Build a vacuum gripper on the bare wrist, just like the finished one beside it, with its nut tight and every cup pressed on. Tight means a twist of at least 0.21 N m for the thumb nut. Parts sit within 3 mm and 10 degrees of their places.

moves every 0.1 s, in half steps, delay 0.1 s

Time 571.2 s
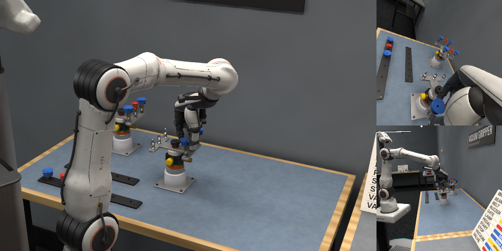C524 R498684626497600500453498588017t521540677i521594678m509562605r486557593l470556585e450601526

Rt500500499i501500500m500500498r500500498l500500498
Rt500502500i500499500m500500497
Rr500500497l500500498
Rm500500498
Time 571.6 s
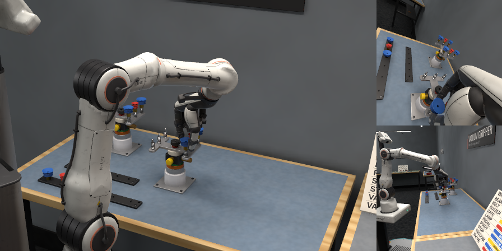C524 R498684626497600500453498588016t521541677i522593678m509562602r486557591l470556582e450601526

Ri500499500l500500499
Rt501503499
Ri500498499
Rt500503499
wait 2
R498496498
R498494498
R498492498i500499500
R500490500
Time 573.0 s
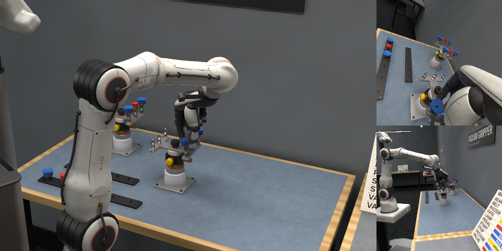C524 R498683627497600500453498588017t521539677i522593678m509562602r486557590l470556582e450601526

Rt501503500i500499500
Rt500501500i500499500
Rt500499500i500501500
Rt500499500
Rt500498500i500502500
Rt500498500i500503500
Rt500494500i499507500m500500501r500500501
Rt500493499i499507500m500500502r500500502l500500502
Rm500500503r500500503
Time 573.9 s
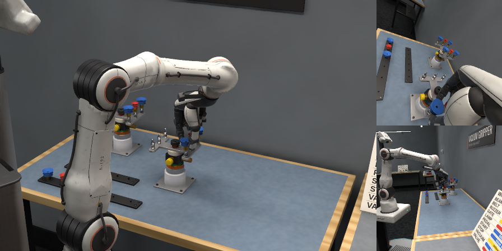C524 R498683627497600500453498588026t521533677i522599678m509562603r486557591l470556582e450601526

Rl500500502
Rt501499500i500501500
Rm500500501r500500501l500500501
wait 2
R500490498
R498478498
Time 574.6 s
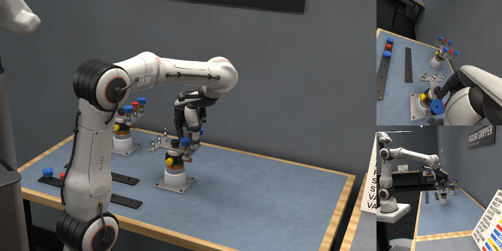C524 R498683627497600500453498588030t521530676i522602678m509562605r486557594l470556585e449601526

R500466498
R500460498
R489456498
R471460497500502500500
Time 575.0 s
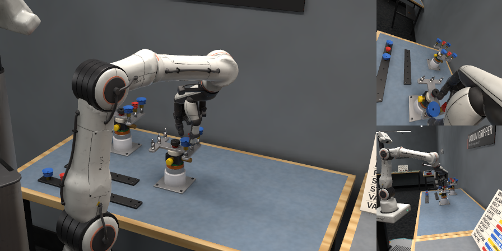C524 R497675627497600500453498588030t521530676i522602678m509562605r486557594l470556585e448601525

R440474503500504500500t500501500i500499500m500500499r500500499l500500499
R412490508500506498500t500502500m499500500r500499500l500499500
R396498509500508498500m500500499r500500499l500500499
R396500507500508500500i500499500m500500501r500500501l500500501
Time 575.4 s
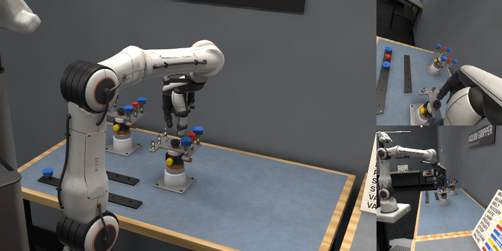C524 R483671628498600500456499590029t521532676i522601678m509562605r486557593l470555584e440600517

R396502507502508500500m500500499r500500499l500501500
R396504509502506500500i500499500r500500498l500500499
R398504509502506500500m500500501r500501500l500499500
R398506511502508502500t500501500i500499500m500500499r500500499l500500499
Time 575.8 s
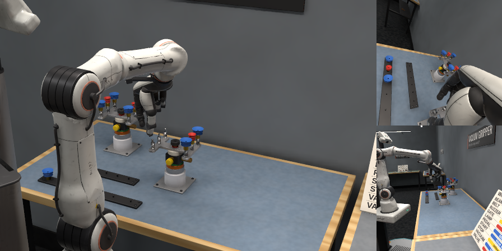C524 R460672631499600499461500592028t521532676i522600678m509562604r486557592l470556584e435600508

R396504509502508502500t500500501m500500501r500500502l500500501
R398500509502506500500t500501500m500500499r500500499l500501499
R396498509502506500500t500501500i500499500m500500502r500500501l500500501
R400504509500508502500t500502500m500501500r500500499l501500500
